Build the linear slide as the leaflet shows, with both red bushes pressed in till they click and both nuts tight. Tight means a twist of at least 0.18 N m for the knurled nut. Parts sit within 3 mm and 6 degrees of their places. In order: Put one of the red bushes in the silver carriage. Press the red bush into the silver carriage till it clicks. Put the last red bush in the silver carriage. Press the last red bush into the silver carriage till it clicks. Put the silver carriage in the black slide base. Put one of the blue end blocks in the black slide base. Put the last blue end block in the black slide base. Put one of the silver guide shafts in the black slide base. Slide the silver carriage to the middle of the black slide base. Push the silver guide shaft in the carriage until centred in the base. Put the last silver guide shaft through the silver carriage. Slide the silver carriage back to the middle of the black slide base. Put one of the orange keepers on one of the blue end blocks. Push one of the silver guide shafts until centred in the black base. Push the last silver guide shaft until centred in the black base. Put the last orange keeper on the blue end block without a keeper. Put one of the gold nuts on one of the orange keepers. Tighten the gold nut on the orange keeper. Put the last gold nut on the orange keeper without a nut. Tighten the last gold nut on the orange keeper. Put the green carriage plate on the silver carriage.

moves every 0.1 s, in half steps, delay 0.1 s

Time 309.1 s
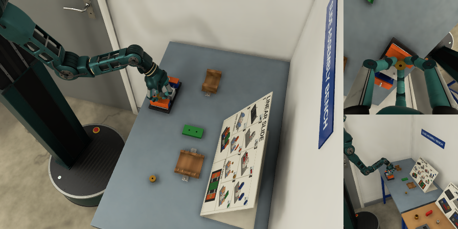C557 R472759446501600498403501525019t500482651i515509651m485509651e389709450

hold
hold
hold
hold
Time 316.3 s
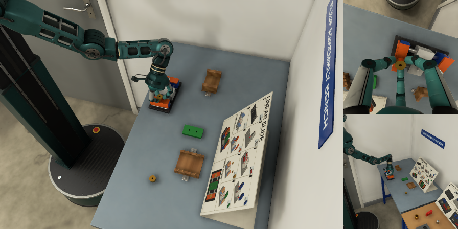C557 R472761447499600500538500593024t500479652i517510652m483510652e414692456

R498500501500384500500t500498500
R500502500499384498500t500500499
R500502500500384497500
R499500498502384499500t500499500i502501500m498501500
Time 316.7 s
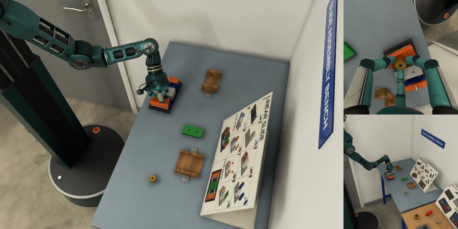C557 R472762447499600500456500590026t500478651i518510651m482511651e399704454

R499500498500386500500t500499501m498501501
R499500498500386500500t500498501i503502501m498501501
R500500500500392497500m498501501
R502500499502430496500t500499501i502501501
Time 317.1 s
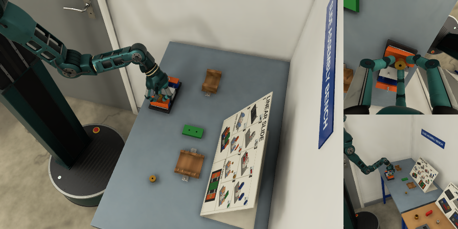C557 R472761447499600499405500531031t500476652i520512652m480512652e390709450

Rt500499501
R500500500500496500500
hold
Rt500503500i498499501m501499501
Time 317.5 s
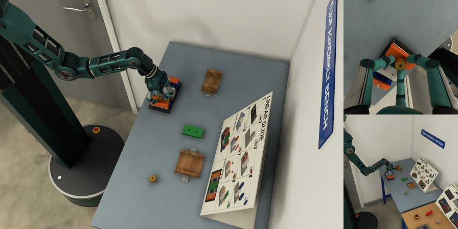C557 R472761447500600499402501519033t500475653i521512652m479512652e388710449

R500500500501502502500t500506499i496498500m503498500
R500500500501504502500t500506500m504498500
R500500500500508500500t500505500i495497500m505497500
R498500501500520500500t500501500i499499500m501499500
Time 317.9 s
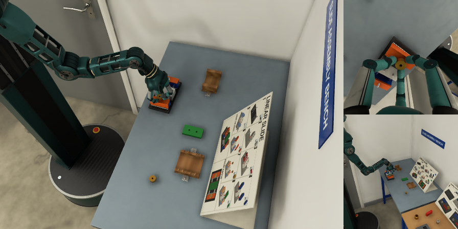C557 R472761447500600500402500522024t500480653i518510653m482510652e389709450

R498502501500554500500t500505497i493496496m506497497
R498502501500590500500t500510495i487493493m512493494
R500500500500608500500t500512494i486492492m513492492
R500500500500614500500t500512494
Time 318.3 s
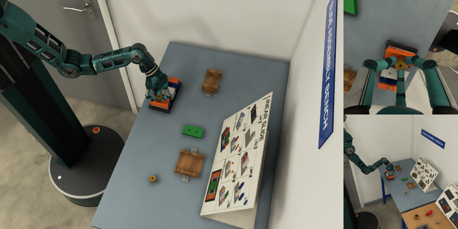C557 R472762447500600500428500569020t500481652i516509652m484509651e393707453

R500498500498614501500i487492493
R500498500498614501500m512492493
R500498500500612500500i487492493
R500498500500612500500i487492493
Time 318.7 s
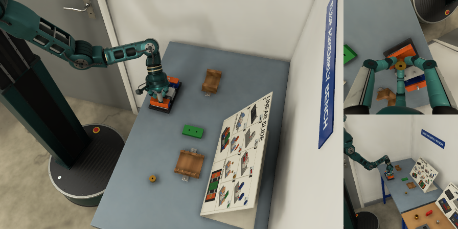C557 R472762447500600500491500600020t500482651i516509651m484509651e403701455

R500498500500612500500
R500498500500606503500
R500498500500568503500
hold
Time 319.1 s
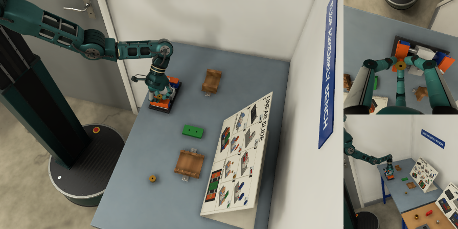C557 R472762447499600500564501577020t500482651i516509651m484509651e420686455

R498498501500504500500
hold
hold
R500498500500496500500t500508496i490493495m510494495
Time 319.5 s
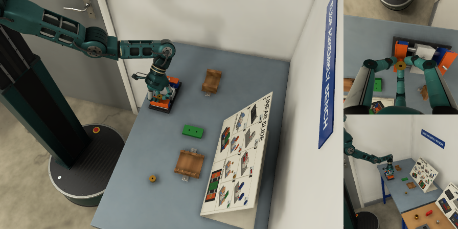C557 R472762447499600500566501575020t500482651i516509651m484509651e421686455

R500498500500486500500t500503499i496498499m503498499
R500498500502450499500t500499500i501500500m499500500
R500500500502410499500t500499500m499501500
R498500501499388498500t500499500i501501500m498501500
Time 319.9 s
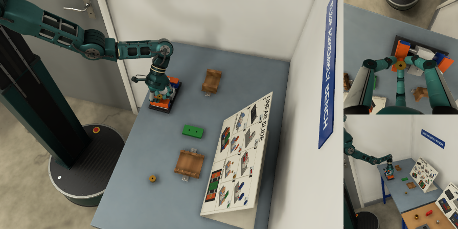C557 R472762447500600501537499593024t500479652i517510652m483510652e414692455

R498500501499384498500t500498500i502501500m498501500
R498500501500386500500t500498499i502501499m498501499
R499502498500384500500m499501500
R499502498499384498500
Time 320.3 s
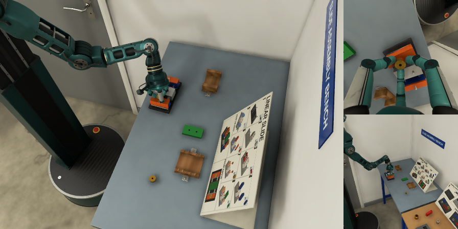C557 R472761447499600500456499590028t500477651i519511651m481511651e399704454

R499500498499386498500i502501501m499501501
R499500498500386500500t500499501i502501501m498501501
R499500498502392499500t500498501i502501501
R499502498502430499500
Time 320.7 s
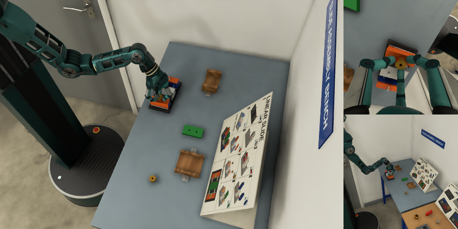C557 R472761447500600499405500531031t500476652i521512652m480512652e390709450

Rm499501500
R500500500500496500500
hold
R500500500
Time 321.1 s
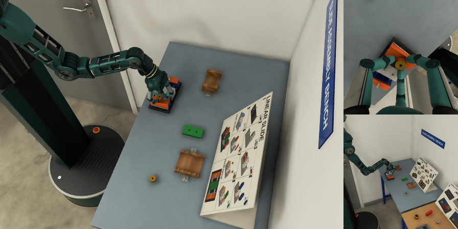C557 R472761447500600499402500519033t500475652i521512652m479512652e389709449

hold
hold
hold
R499500498
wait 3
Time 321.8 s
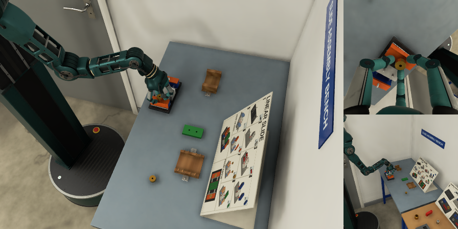C557 R472761446500600499402500519033t500475652i521512652m478512652e389710449

R500500500500502500500t500504500i496498500m504498500
R500500500500504500500
R501500502500508500500t500504500
R501500502500518500500t500504500i496498500m504498500
R500500500500554500500t500502499i497498499m503498499
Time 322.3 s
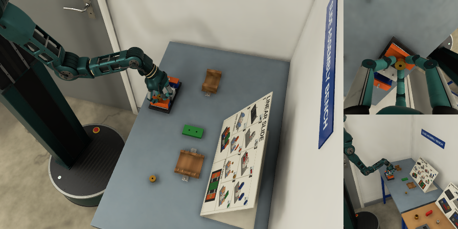C557 R472762446500600499403500524025t500479652i518510652m482510652e389709450

R497500500500590500500t500506497i491495496m509495496
R500500500500608500500t500511495i486492492m514492492
R501500502500612500500t500512494i486492492m515491491
R503500500500614500500i487493493m514492492
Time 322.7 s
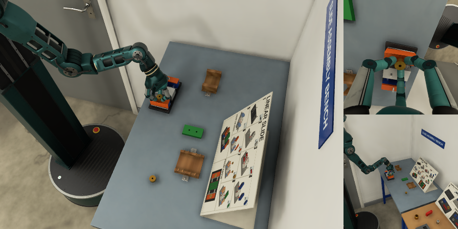C557 R472762447500600500435500576020t500481652i515509651m484509651e396706454

R502498499500614500500t500511495
R500498500500614500500
R500498500498612501500
R502498499500612503500
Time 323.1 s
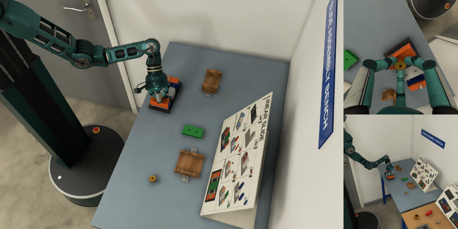C557 R472762447501600500511500599020t500481651i515509651m484509651e410696456

R502498499501606502500
R499498498500568500500
R499498498500528500500
hold
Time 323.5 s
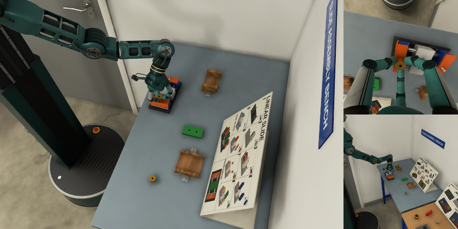C557 R472762447500600500564501577020t500481651i515509651m484509651e420687455

hold
R499498498500496500500t500508497i490494495m510493495
R499498498500486500500t500503499i497498498m504498498
R499500498502448499500t500499500i501500500m499500500
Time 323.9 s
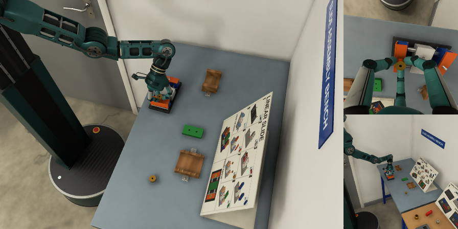C557 R472762447499600499565501576020t500481651i515509651m484509651e420687455

R499500498502410499500t500499500
R500500500500388500500t500498500i501501500m498501500
R500500500500384500500t500498500i501501500m498501500
R500500500499384498500t500498499i502501499
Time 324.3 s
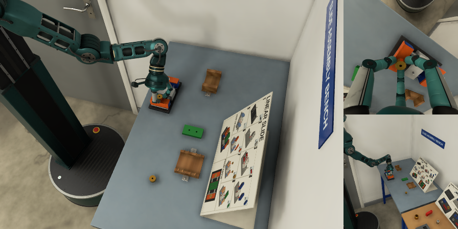C557 R472762447499600500507500600025t500479652i517510652m482511652e407699456

R499500498499384498500
R497500500500384500500i501500500
R499500498502384499500t500499501i502501501m499501500
R499502498502384499500t500498501i502501501m498501500
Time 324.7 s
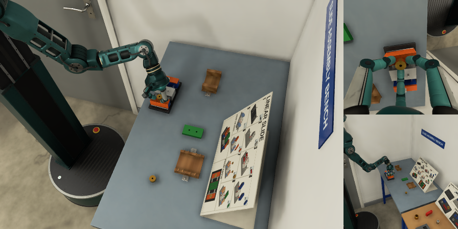C557 R472762447499600500431499573028t500477651i519511651m481511652e393707452

R500500500500392497500t500498501i502501501m498501501
R502500499500430497500
R502500499m499501501
Ri501501500
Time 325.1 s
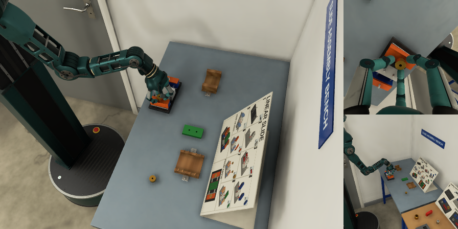C557 R472761446500600499402500519032t500475652i521512652m479512653e389709449

hold
hold
hold
R500500500500502500500t500504500i496498500m505497499
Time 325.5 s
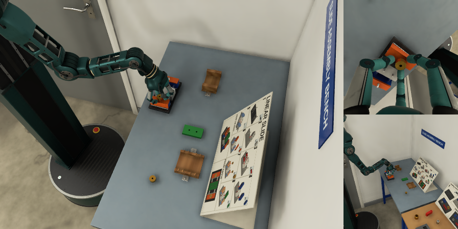C557 R472762446500600500402500519033t500475652i522513652m478512653e389710449

R500500500500504500500m505497499
R498500501500508500500i496498500m505497500
R498500501500518500500t500504500i496498500m504498500
R500500500500554500500t500500501i499500500m501500500
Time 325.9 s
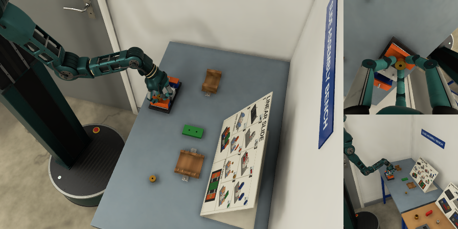C557 R472762447500600500403501526024t500479652i518510652m483510653e389709450

R500500500501590502500t500504498i495497497m505497497
R500500500500608500500t500507496i491495495m509495495
R502500499498612501500t500511495i488493494m513493493
R502500499498614501500t500511495i488493494m514492493
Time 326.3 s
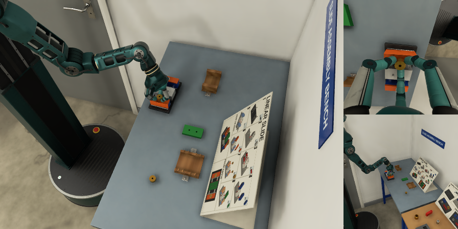C557 R472762447500600500443500582021t500480652i515509651m484509652e396706454

R502498499500614500500t500511495i488493493m514492492
R500498500500614500500
R502498499500612500500
R502498499498612501500
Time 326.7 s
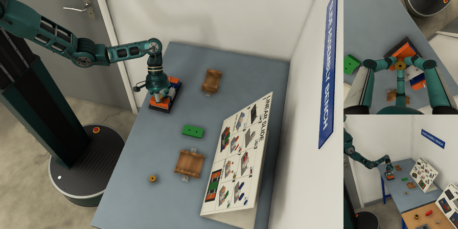C557 R472762447500600500521500598020t500481651i515509651m484509651e410696456

R499498498498606501500
R499498498501570502500
R497498497501528502500
hold
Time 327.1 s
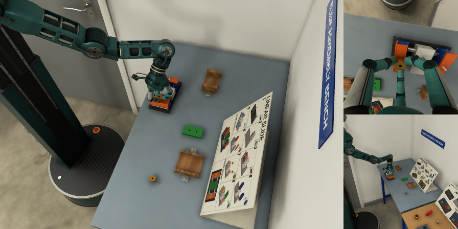C557 R472762447500600500566501576020t500481651i515509651m484509651e420687455

hold
R497498500500500500500
hold
hold
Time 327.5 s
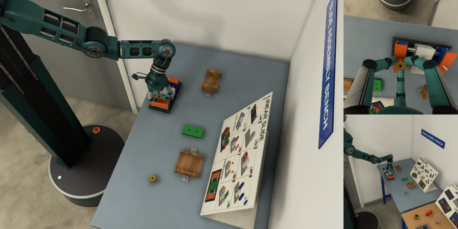C557 R472762447499600499566501575020t500481651i515509651m484509651e420686455

hold
R499498498502496499500t500509496i489494495m512493494
R499498498502486499500t500504498i496497498m505497497
R499500498502448499500t500499500i501500500m499500500
R499500498502408499500
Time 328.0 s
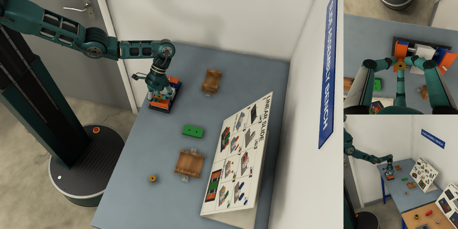C557 R472762447500600500561500579021t500481651i516509651m484509651e417689455

R499500498500388500500t500498500i501501500m498501500
R499500498500384500500t500498500i501501500m498501500
R500500500500384500500t500498500
R498500501499384498500
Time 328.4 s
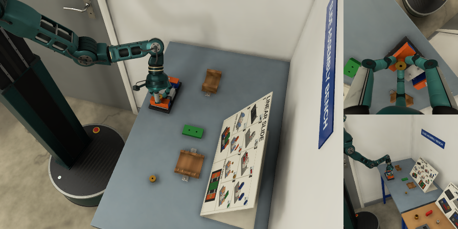C557 R472762446499600500487500599026t500478651i518510651m481511652e403701455

R498500501500384497500
R500500500502384499500t500499500i501501500m499501500
R499500498502384499500t500498500i502501500m498501500
R502500499500392497500t500498501i503502501m498501501
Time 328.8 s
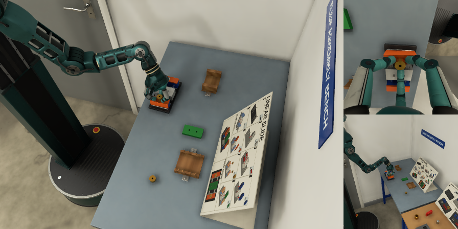C557 R472762447499600500424499565027t500477651i518511651m481511652e393707452

R502500499500430497500t500498501m498501501
hold
R500502500502496499500
hold
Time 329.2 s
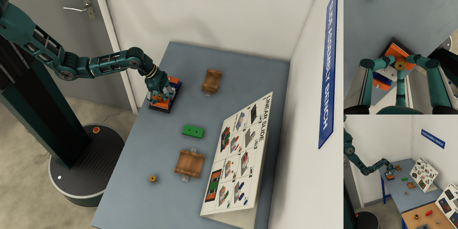C557 R472762446500600499402500519033t500475652i521512652m479512653e389710449

R500500500
Rt500503500i498499500m503499500
R500500500500502500500t500505500i496498500m504497500
R500500500500504500500
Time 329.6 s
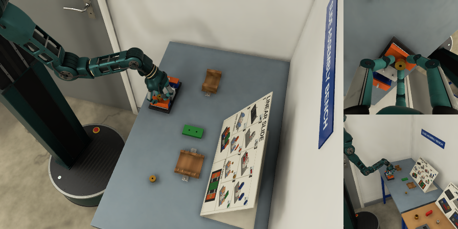C557 R472762446501600500402501520029t500477652i520511652m480511653e388710449

R498500501500508500500t500505500i496498500m505497500
R500500500500518500500t500501499i498499499m503498499
R500500500501554502500t500505498i494497497m507496497
R500500500501590502500t500505497m507496496
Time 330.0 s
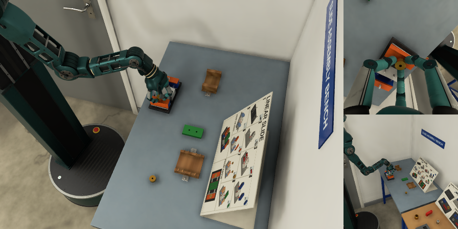C557 R472762446500600500407500537023t500480652i516509652m483510653e389709450

R500500500498610501500t500507497i494496497m508495496
R500500500498612501500t500508497i493496497m509495495
R500498500498614501500t500509496i491495495m511494494
R500498500500612500500t500510496i490494495m512493493
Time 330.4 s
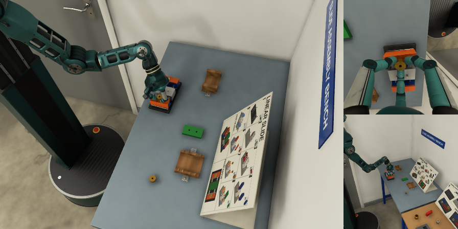C557 R472762447499600500461500592021t500481652i515509651m484509652e400704454

R500498500500612500500t500511495i488493494m513492492
R500498500500612500500m514491492
R502498499498614501500i488493493
R500498497498606501500t500511495
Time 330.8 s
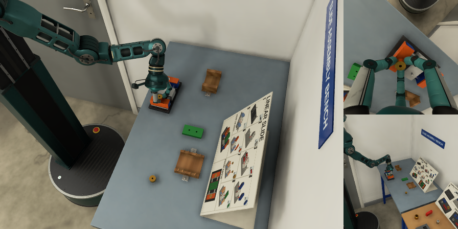C557 R472762447500600500540500592020t500481652i515509651m484509652e414692456

R499498498498568501500
R499498498500528500500
hold
Rt500507497i493495497m509494496
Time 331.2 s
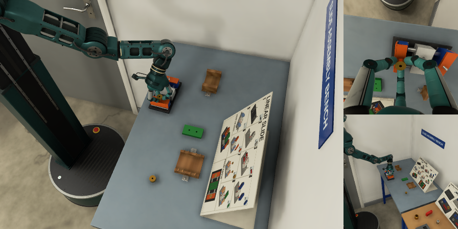C557 R472762447500600499566501575020t500482651i515509651m484509652e420686455

Rt500505498i495496498m507495497
R499498498501496502500t500502499i498499499m503498499
R499498498501486502500t500499500i500500499m500500499
R500500500500450500500t500499500i501500500m499500500
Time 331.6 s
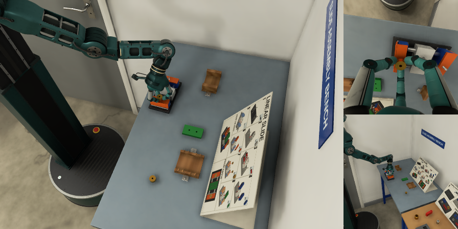C557 R472762447499600500563500578022t500481652i517510652m483510652e420687455

R500500500502410499500t500498500i501501500m499501500
R498500501502388499500t500498500i501501500m498501500
R497500500499384498500t500498499i502501499m498501499
R497500500499384498500t500498500m498501500
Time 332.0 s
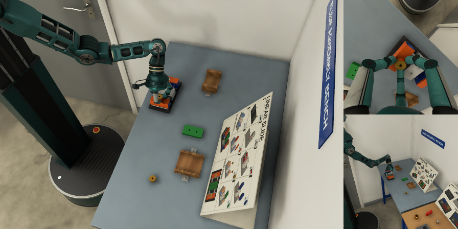C557 R472762447499600500497499600027t500478652i518511651m481511652e406699455

R500500500499384498500t500498500i502501500m497501500
R500502500500384500500t500498501i502501501
R499502498500386500500
R499500498502386499500i502501501
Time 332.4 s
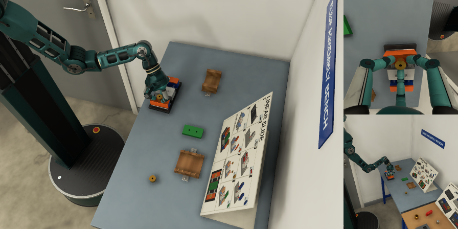C557 R472762447499600500424499565031t500476652i520512652m479512652e393707452

R499500498500392497500m499501501
R502500499500430497500t500499500
hold
hold
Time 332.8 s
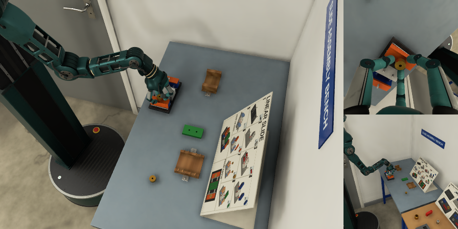C557 R472762446500600499402501519034t500475652i521512652m478513653e389709449

hold
hold
hold
R497500500t500505500i497498500m505497499
R497500500500504500500
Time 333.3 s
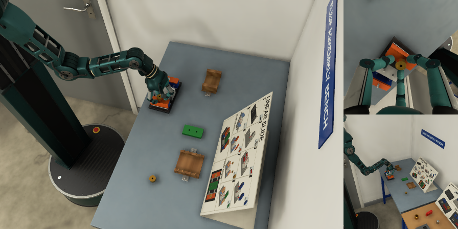C557 R472762446500600500402500520034t500475652i521512652m478513653e389710449

R500500500500508500500t500505500i496498500m505497500
R500500500500520500500t500505500i496498500m504498500
R500500500501554502500i496498500
R498500501501590502500t500503499i498499499m503498498
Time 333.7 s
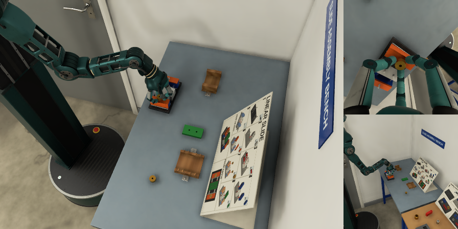C557 R472762446500600500404501526024t500480653i518510652m483510653e389709450

R498500501498608501500t500506497i494496497m508495496
R500500500498612501500t500510495i490494494m512493493
R500500500498614501500t500512494i488493493m514492492
R500500500500614500500t500512494i487493493m515491492
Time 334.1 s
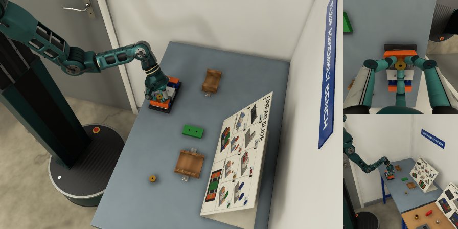C557 R472762447500600500452500588021t500481652i516509651m484509652e399704454

R500498500500614500500
R500498500500614500500
R500498500498612501500
R500498500500604503500
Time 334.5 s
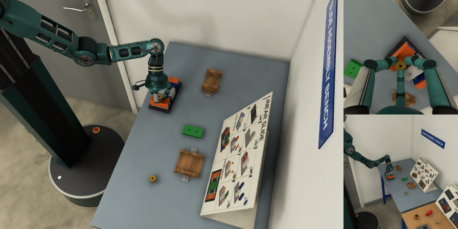C557 R472762447500600500531500595020t500481652i516509651m484509652e414692456

R499498498500568503500
hold
R499498498500504500500t500510496i490494495m512492494
Rt500508496i491495495m511493494
